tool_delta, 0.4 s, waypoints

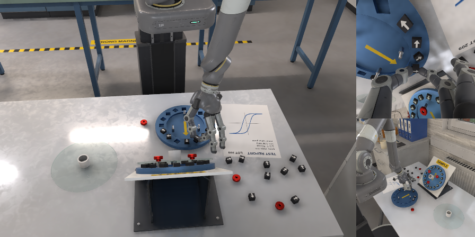R 77 815 777, -19 92 -34, 74 -9 -66, 13, tips 0 -19 176, 30 95 176, 0 17 178, -30 97 176. Base. Camera 1600, 0 69 73, 100 -1 0

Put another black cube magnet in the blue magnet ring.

R499497503500500500488t500509496i500500500m500485494r500500500 B500500500
